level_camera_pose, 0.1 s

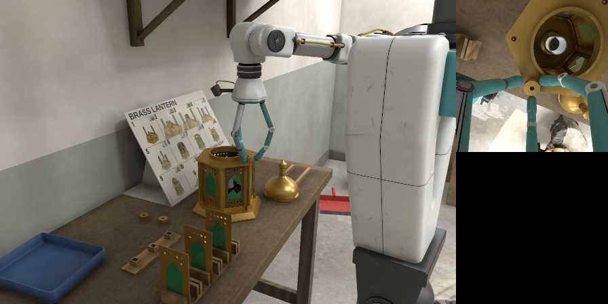R 50 332 905, 0 100 0, 56 0 83, 28, tips 0 -21 199, 17 10 199, -18 10 200. Base. Camera 511, 0 33 94, 100 1 0
R513583476500600500556500583028t500500500i500500500m500500500 B500500500

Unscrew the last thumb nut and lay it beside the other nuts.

R512583476500600500556500583023t500505500i496499500m506497499
